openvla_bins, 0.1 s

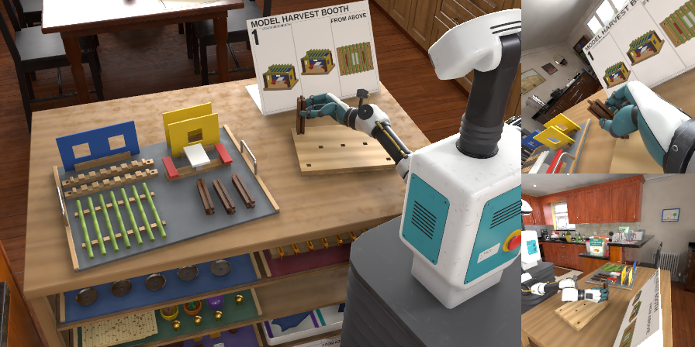R 126 -190 1750, -98 17 12, -4 -70 71, 15, tips 15 30 124, 21 60 126, 4 60 125, -13 59 121, -28 57 109. Base. Camera 1076, -2 -77 -64

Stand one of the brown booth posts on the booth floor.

128 129 129 128 128 128 1 128 128 128 128 128 128 128 128 128 128 128 128 128 128 128 128 128 128
